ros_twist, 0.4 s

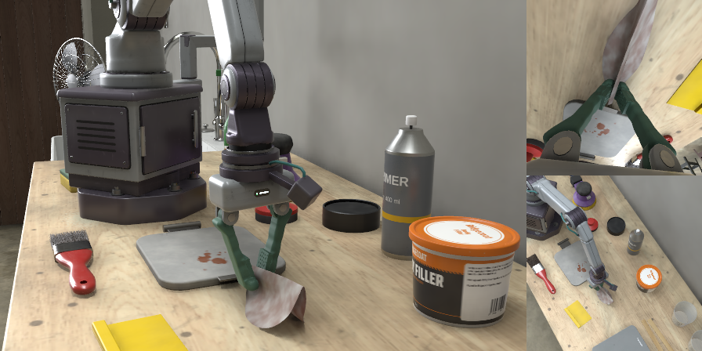R 374 -275 32, 2 3 -100, -58 -81 -3, 2. Camera 678 -862 299, -44 87 -22, 89 45 0

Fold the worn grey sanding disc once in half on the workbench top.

twist: {linear: {x: 0.010, y: 0.018, z: 0.070}, angular: {x: 0.38, y: -0.27, z: 0.00}}
gripper: {position: 0.004}
